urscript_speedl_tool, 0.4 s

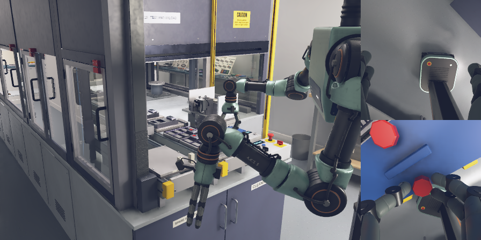R 258 513 1553, 0 100 0, 99 0 15, 27, tips 0 -22 145, 12 22 147, -12 21 146. L 54 488 772, -13 99 3, 25 0 97, 126, tips 0 75 145, 12 -74 147, -12 -74 147. Base. Camera 798, 0 29 96, 100 0 0

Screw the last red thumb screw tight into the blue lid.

speedl(in_tool([-0.004, 0.002, 0.001, -0.01, -0.01, -1.97]), a=5) # right
rq_move(198) # right
set_thumb([0.000, 0.000, 0.000]) # right
set_index([0.000, 0.000, 0.000]) # right
set_middle([0.000, 0.003, 0.000]) # right
speedl(in_tool([0.000, 0.000, 0.000, 0.00, 0.00, 0.00]), a=5) # left
rq_move(0) # left
set_thumb([0.000, 0.000, 0.000]) # left
set_index([0.000, 0.000, 0.000]) # left
set_middle([0.000, 0.000, 0.000]) # left
set_base([0.000, 0.000, 0.000])
